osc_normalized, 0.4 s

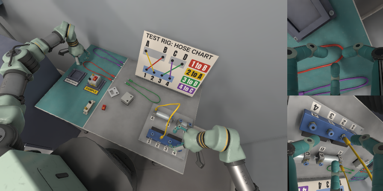R 462 -161 131, -13 34 -93, -30 88 36, 65, tips 0 -41 146, 35 20 147, -35 20 147. L 478 631 41, 0 0 -100, -29 96 0, 29, tips 0 22 132, 20 -11 132, -20 -11 132. Base. Camera 244 -63 765, 40 25 -88, 66 -75 9

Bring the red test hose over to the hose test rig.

[0.000, 0.000, 0.000, 0.000, 0.000, 0.000, 0.08, 0.000, 0.000, 0.000, 0.000, 0.000, 0.000, 0.000, 0.000, 0.000, -0.003, 0.003, -0.196, -0.005, 0.004, 0.027, 0.64, 0.000, -0.002, 0.001, 0.001, -0.003, 0.004, 0.005, -0.003, 0.004, 0.000, 0.000, 0.000]
